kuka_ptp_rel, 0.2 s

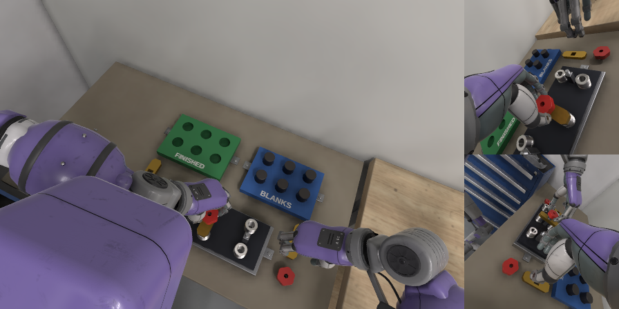R joints 149 70 -102 111 131 -75 -52, 423 -210 122, 0 0 -100, -1 100 0, 45, tips 15 17 125, 23 77 125, 6 77 125, -10 40 66. L joints 167 32 -118 131 81 -47 70, 424 1 102, -1 1 -100, -82 57 1, 32, tips 14 -22 124, 24 -70 126, 5 -69 125, -10 -42 56. Torso joints 330. Camera 262 -84 709, 46 15 -87, 42 -91 7

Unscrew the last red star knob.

R: PTP_REL {A1 -0.07, A2 0.01, A3 -0.03, A4 -0.08, A5 0.01, A6 0.00, A7 -0.11}
R: GRIP(45.4)
L: PTP_REL {A1 -6.49, A2 -4.97, A3 9.19, A4 -0.28, A5 -2.20, A6 -21.06, A7 23.71}
L: GRIP(17.6)
